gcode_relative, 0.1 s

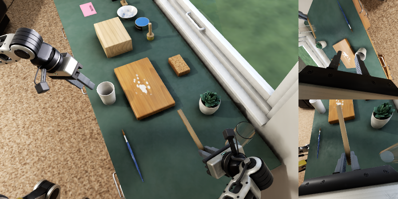R 442 -527 128, 37 52 -77, 78 -63 -6, 15. L 467 -106 271, 20 -40 -90, 3 92 -40, 42. Camera 154 -461 829, 50 21 -84, 35 -94 -3

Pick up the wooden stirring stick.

T1 G91 G1 X2.1 Y13.6 Z5.4 A1.5 B-1.4 C1.8 S0.0
T2 G91 G1 X2.0 Y-4.2 Z2.6 A-1.8 B-1.1 C0.0 S41.7
